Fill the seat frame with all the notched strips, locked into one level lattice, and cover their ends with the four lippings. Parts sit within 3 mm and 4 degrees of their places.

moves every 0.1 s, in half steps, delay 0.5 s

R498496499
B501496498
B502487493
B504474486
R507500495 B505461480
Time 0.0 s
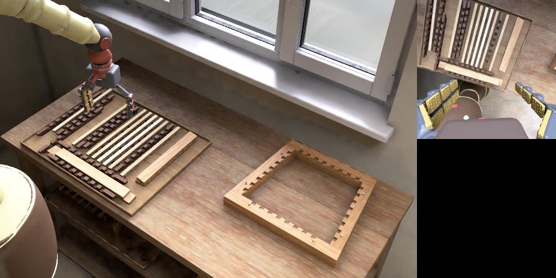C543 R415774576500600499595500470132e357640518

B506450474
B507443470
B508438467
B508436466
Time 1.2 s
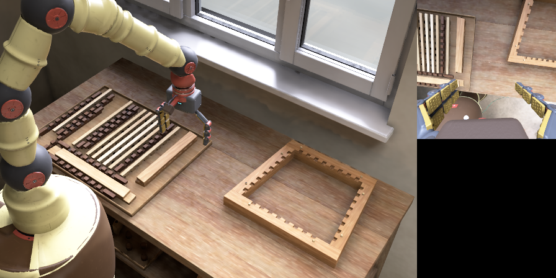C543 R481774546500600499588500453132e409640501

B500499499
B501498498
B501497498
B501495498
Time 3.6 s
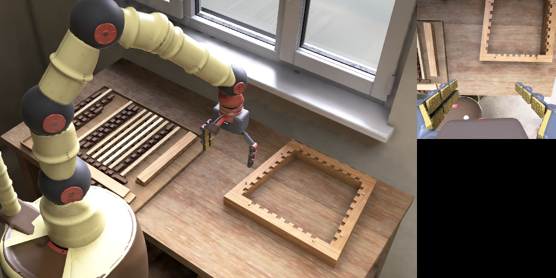C543 R511774526500600499583500445132e438640486

B501492496
B501492496
B501493496
B501494497
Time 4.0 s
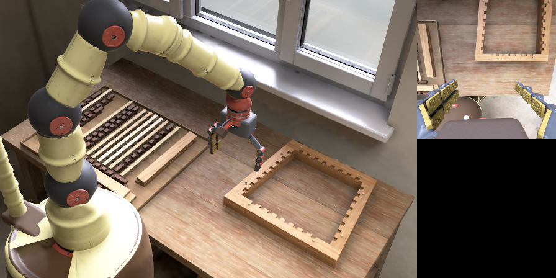C543 R516774522500600499582500443132e442640484

B501495498
B501496498
B500497498
B500497498
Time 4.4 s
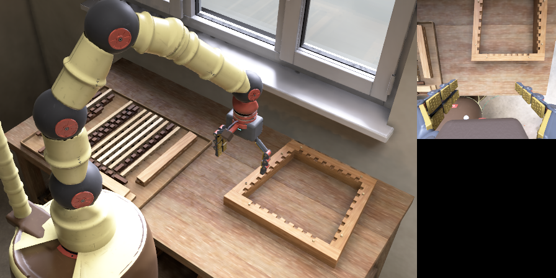C543 R520774519500600499582500442132e446640482

hold
hold
hold
hold
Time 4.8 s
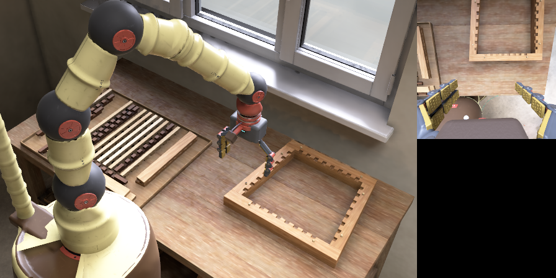C543 R523774518500600499581500442132e448640481

hold
hold
hold
hold
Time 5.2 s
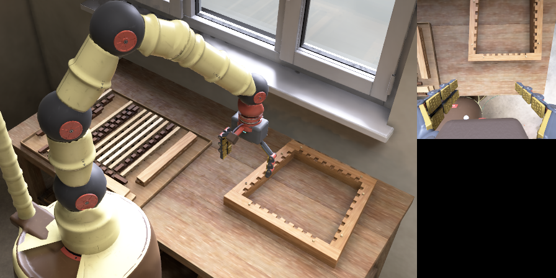C543 R523774517500600499581500441132e449640480

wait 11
R491498504500498500460
R482500508500494500460
R466502515500490500460
R453506521500486500500
R441512530500482500460
R431516539500478500460
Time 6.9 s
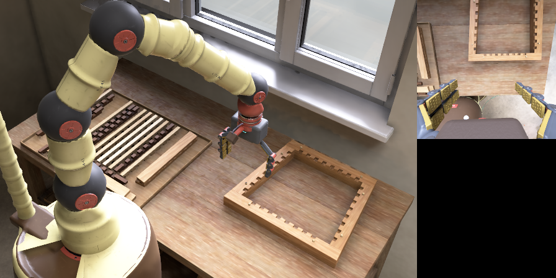C543 R523774517500600499581500441132e449640480

R421518544502474501460
R412520548502472501460
R407522548502470501460
R406522547502470501460
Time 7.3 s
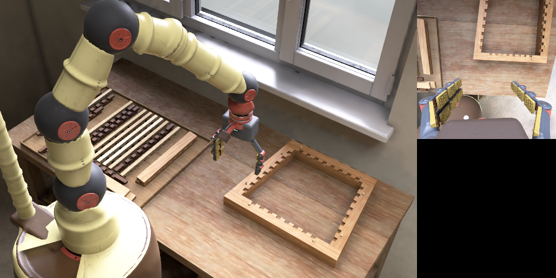C543 R515776521500600499586499448113e446639481

R406520547502470501460
R403518548502470501460
R405518549502470501468
R407518548502472504500
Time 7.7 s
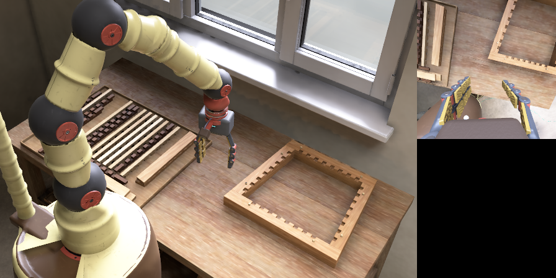C543 R498780531501600499594499466076e440638483

R410516547502472504500
R413516547501470503500
R414518545501470503500
R412520544502470504500
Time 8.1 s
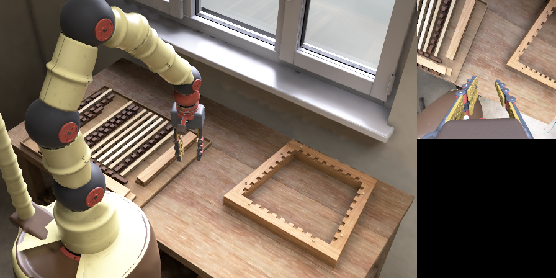C543 R478785541502600498599498487039e434638485

R410522540502470504500
R410520540502470504500
R410520543502470504500
R413520547501470503500
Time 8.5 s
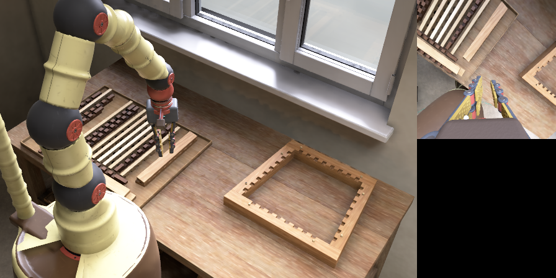C543 R459789551502600498600498509021e430639490

R415520548502470501500
R414520549502472501500
R412518548502472504500
R411516550502470504500
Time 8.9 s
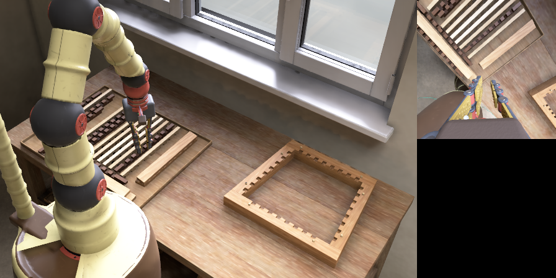C543 R439794560502600499595499530021e425641497

R408516551501470503500
R408516551501470503500
R407518548501472503500
R409524545501472503500
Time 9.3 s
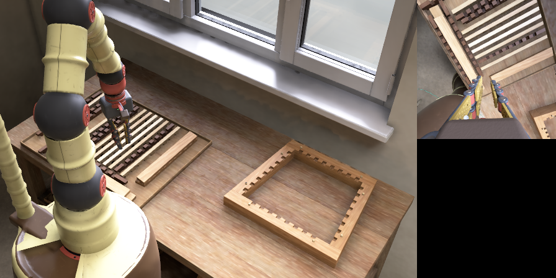C543 R421799570503600499587498550021e419645507

R419534541502476504500
R432544537502482504500
R446548529501488503500
R456548523502492501500
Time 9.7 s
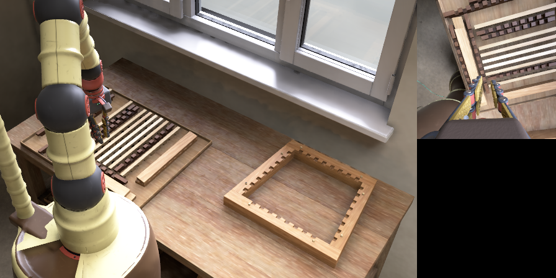C543 R401803581502600499574499568021e411650517

R467546518
R472540512
R480532507
R485524505
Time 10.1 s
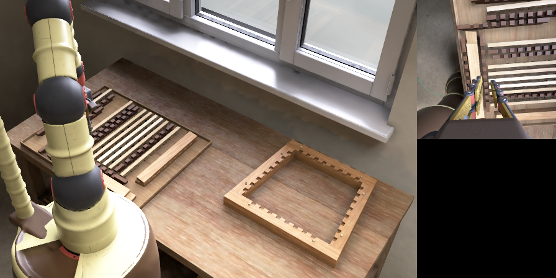C543 R385812589502600499562500578021e402657527

R490516501
R493510500
R497504501
hold
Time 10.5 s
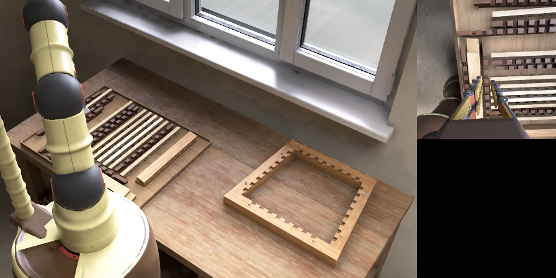C543 R378822593502600500560499580021e397666534

hold
hold
hold
hold
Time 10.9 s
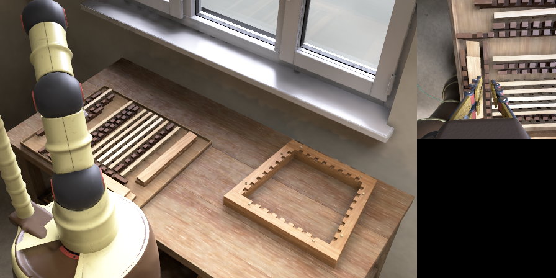C543 R376826594501600500560499580021e395669537

R500494496
hold
R500494496
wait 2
R501502498500498500500
R502510501
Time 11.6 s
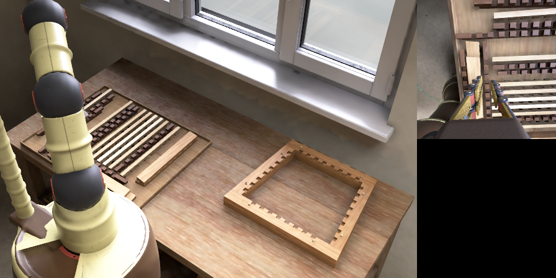C543 R376826594501600500560499580021e395669537

R501520503
R500524504
R501526503501500503500
R502520504
R502512504
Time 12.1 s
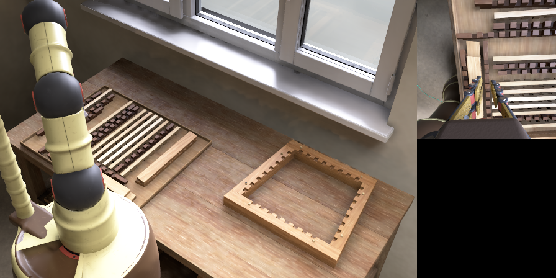C543 R376826594501600500560499580021e395669537

R501506503
hold
hold
hold
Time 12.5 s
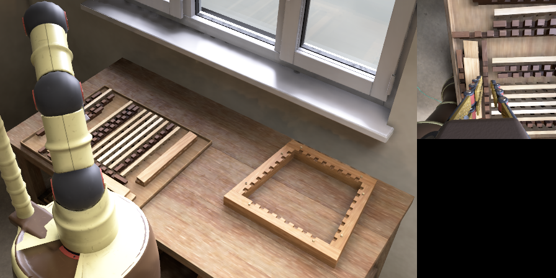C543 R376831595501600500560500580021e394673541

R499500497
R499504497
R499506497
R499508497501500498500
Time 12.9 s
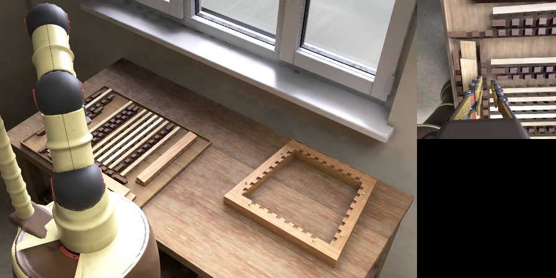C543 R376834596500600500560500580021e394675542

R499508495
R495506493
R497506494
R500508496
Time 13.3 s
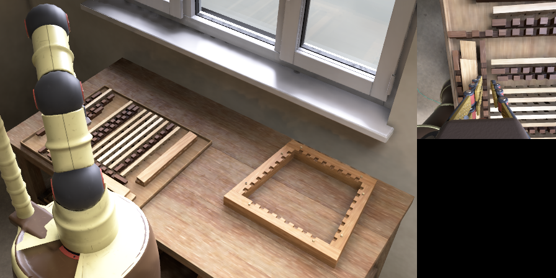C543 R376835596500600500560500580021e394676543

hold
R502506497
hold
hold
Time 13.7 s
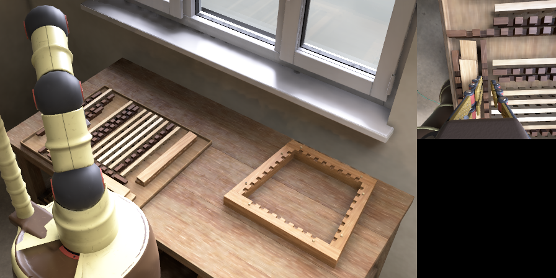C543 R375837595501600500560499580021e393677543

hold
hold
hold
hold
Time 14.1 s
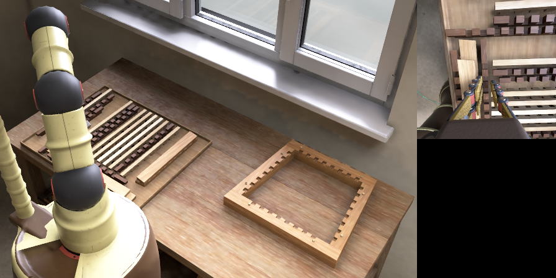C543 R375838595501600500560499580021e393678544

hold
hold
R499498497500500500489
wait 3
R501496498
hold
R501496498500500500495
hold
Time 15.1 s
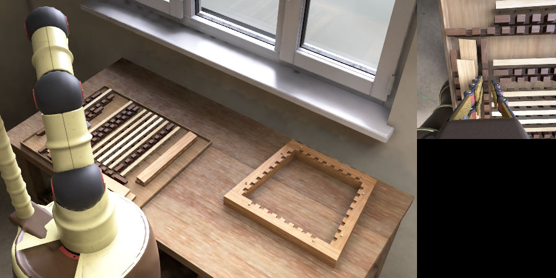C543 R375838595501600500560499580021e393678544

hold
hold
hold
hold
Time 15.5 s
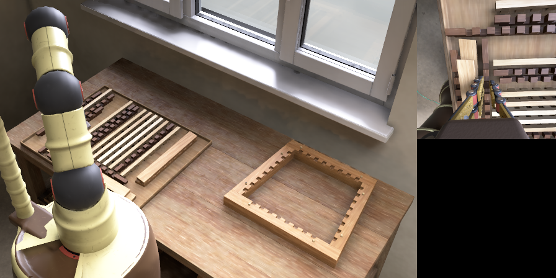C543 R375838595501600500560499580013e393678544

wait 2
R499490497
R499484497
R499476497
R499472497
R501468498
R501466498
R501470498
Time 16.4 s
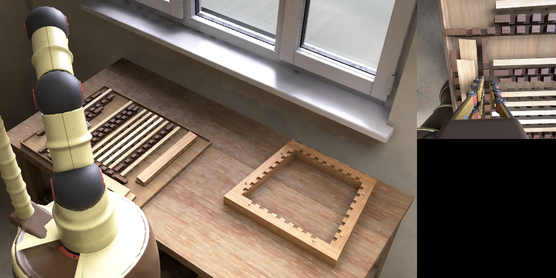C543 R375838595501600500560499580013e393678544

R499476497
R499484497
R498486499
hold
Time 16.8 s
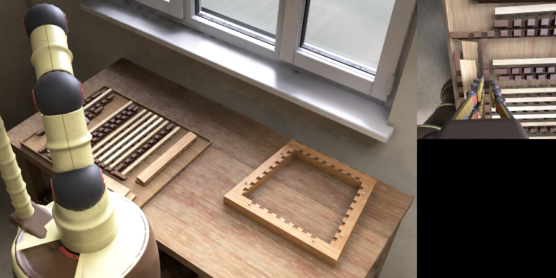C543 R375833595501600500560499580013e393675542

hold
hold
hold
hold
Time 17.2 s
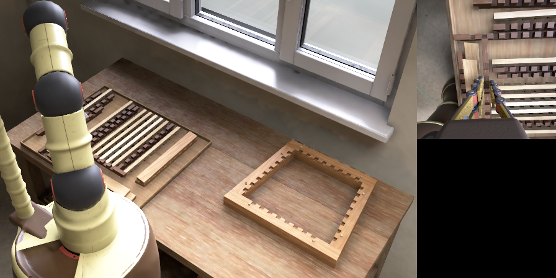C543 R375828595501600500560499580013e394672539

R508492493
R515486490
R529478487
R538472483
R550466478
R564464470
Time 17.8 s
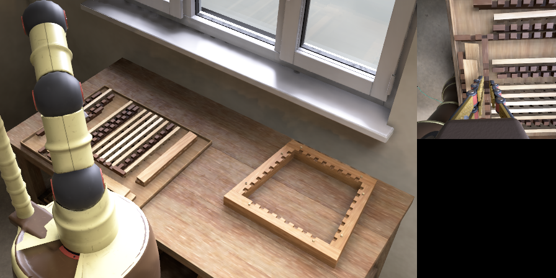C543 R375828595501600500560499580013e394671539

R577470466
R590480464
R596490463
R597496464
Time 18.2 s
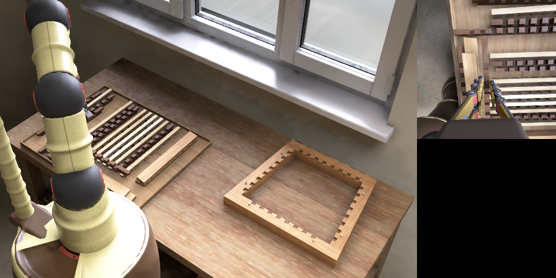C543 R380824593500600501560499580013e398668536

R595500465
R591500463
R591500458
R592496456
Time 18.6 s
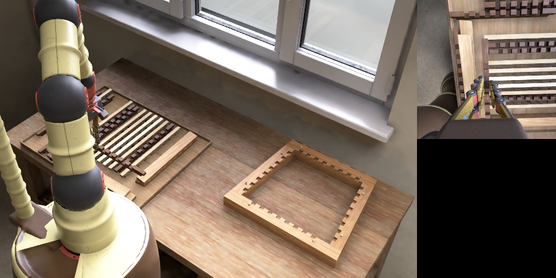C543 R396819587500600501560500580013e407661531

R597496461
R598496467
R597496468
R596496466
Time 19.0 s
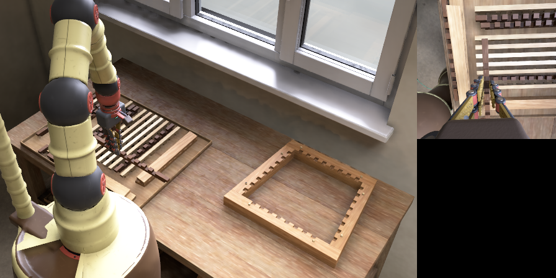C543 R416819580500600500560500580013e418659527

R596496463
R597496461
R598498462
R598500462
